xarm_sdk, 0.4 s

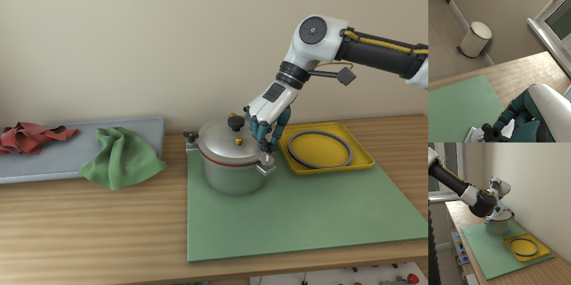R 392 -383 957, 0 0 -100, 38 92 0, 5, tips 15 33 124, 16 61 125, 7 45 64, -10 42 58, -21 41 52. Base. Camera 233 46 1321, 46 -63 -62, -83 -56 -5
arm.set_servo_cartesian([392.2, -382.9, 957.0, -180.0, -0.2, 157.5])
arm.set_gripper_position(46)
arm.move_thumb(14.9, 32.7, 124.0)
arm.move_index(15.7, 61.0, 125.1)
arm.move_middle(6.8, 44.9, 64.4)
arm.move_ring(-9.8, 42.2, 57.6)
arm.move_little(-21.4, 40.8, 52.1)
base.move(0.0, 0.0, 0.0)

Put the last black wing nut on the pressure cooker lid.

arm.set_servo_cartesian([388.8, -380.2, 949.1, -179.9, 0.3, 158.5])
arm.set_gripper_position(0)
arm.move_thumb(15.7, 37.3, 122.8)
arm.move_index(16.2, 56.5, 123.8)
arm.move_middle(6.8, 44.4, 65.1)
arm.move_ring(-9.9, 42.2, 57.8)
arm.move_little(-21.3, 40.8, 53.1)
base.move(0.0, 0.1, 0.0)
